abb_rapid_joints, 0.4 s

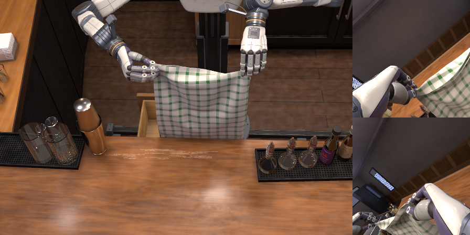R joints 71 52 -51 91 100 -33 63, 675 -162 1447, 14 98 -16, 99 -14 2, 0, tips 17 41 125, 21 55 127, 5 51 126, -13 47 122, -28 49 109. L joints 107 37 -83 95 57 -70 57, 674 120 1436, 38 -4 -92, -92 10 -38, 0, tips 15 -39 124, 23 -52 126, 4 -51 125, -12 -47 122, -28 -49 110. Torso joints 900. Base. Camera 1639 40 2453, -61 -10 -79, -7 100 -7
T_ROB_R: MoveAbsJ [70.6,51.6,-50.5,90.9,100.1,-32.7,62.5], vmax, fine, tool0;
T_ROB_R: g_MoveTo 0.0;
T_ROB_R: Set_thumb [17.0,40.6,124.7];
T_ROB_R: Set_index [21.3,55.1,127.0];
T_ROB_R: Set_middle [5.1,51.4,126.0];
T_ROB_R: Set_ring [-12.5,47.0,122.0];
T_ROB_R: Set_little [-27.8,49.3,109.3];
T_ROB_L: MoveAbsJ [106.8,37.0,-82.9,95.2,57.0,-69.9,56.7], vmax, fine, tool0;
T_ROB_L: g_MoveTo 0.0;
T_ROB_L: Set_thumb [14.9,-39.5,124.1];
T_ROB_L: Set_index [22.8,-51.6,126.1];
T_ROB_L: Set_middle [3.8,-50.5,124.7];
T_ROB_L: Set_ring [-12.4,-47.3,121.9];
T_ROB_L: Set_little [-27.6,-49.3,109.5];
Set_torso [900.2];
Set_base [0.0,0.0,0.0];

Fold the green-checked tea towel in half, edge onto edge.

T_ROB_R: MoveAbsJ [72.8,44.5,-50.3,79.5,100.6,-35.3,57.4], vmax, fine, tool0;
T_ROB_R: Set_thumb [19.0,71.8,108.9];
T_ROB_R: Set_index [19.1,31.4,116.8];
T_ROB_R: Set_middle [5.1,42.0,120.8];
T_ROB_R: Set_ring [-12.5,46.8,121.9];
T_ROB_L: MoveAbsJ [104.9,33.4,-83.7,86.6,53.2,-64.4,54.8], vmax, fine, tool0;
T_ROB_L: Set_thumb [19.1,-69.9,109.2];
T_ROB_L: Set_index [18.7,-32.2,116.6];
T_ROB_L: Set_middle [4.6,-43.1,120.6];
T_ROB_L: Set_little [-27.6,-50.0,109.4];
Set_base [0.0,-0.1,0.0];
